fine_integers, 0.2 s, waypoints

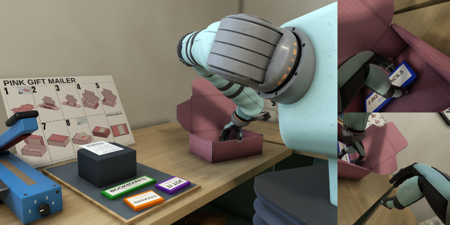R 525 -250 959, 37 22 -90, 58 70 42, 36, tips 13 15 105, 18 63 106, 4 63 105. L 535 -48 815, 0 0 -100, -99 -16 0, 42, tips 13 -10 105, 17 -65 105, 4 -65 105. Base. Camera -318 511 1118, 92 -34 -17, -34 -94 1
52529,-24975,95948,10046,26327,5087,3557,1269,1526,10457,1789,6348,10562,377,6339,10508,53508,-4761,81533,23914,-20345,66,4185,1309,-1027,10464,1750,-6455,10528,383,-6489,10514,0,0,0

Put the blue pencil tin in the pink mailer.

52508,-24963,95967,10045,26323,5085,3573,1284,1507,10454,1786,6354,10559,380,6345,10504,53437,-4789,81557,23893,-20351,102,2690,1454,-2778,10163,1750,-5305,10328,334,-5842,10314,-13,-8,2
